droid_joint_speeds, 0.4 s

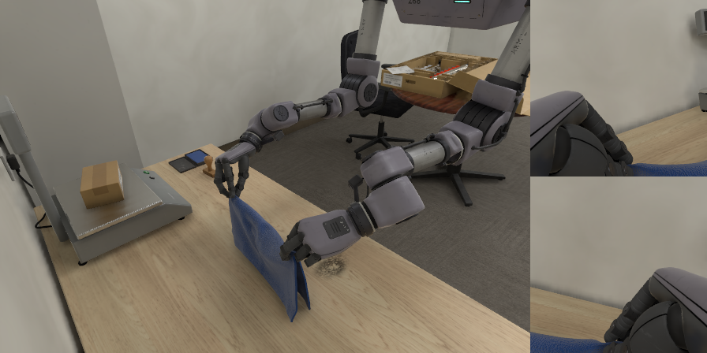R joints 8 -5 87 30 -35 -10, 603 -145 165, 39 46 -80, 91 -5 41, 1, tips 15 36 125, 21 51 126, 5 54 124, -12 43 56, -28 40 51. L joints 12 -6 83 34 -38 -16, 617 112 164, 34 -50 -80, -91 2 -41, 0, tips 14 -39 125, 21 -53 126, 5 -56 125, -12 -43 56, -28 -40 51. Torso joints 718. Base. Camera 924 544 649, -45 -74 -51, -83 55 -7

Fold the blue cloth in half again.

[0.14, 0.04, -0.12, 0.13, 0.08, -0.14, 1.00, 0.000, 0.000, 0.000, 0.000, 0.000, 0.000, 0.000, 0.000, 0.000, 0.000, 0.000, 0.000, 0.000, 0.000, 0.000, 0.14, 0.00, -0.12, 0.08, 0.10, -0.11, 1.00, 0.000, 0.000, 0.000, 0.000, 0.000, 0.000, 0.000, 0.000, 0.000, 0.000, 0.000, 0.000, 0.000, 0.000, 0.000, 0.000, 0.000, 0.000, 0.000]
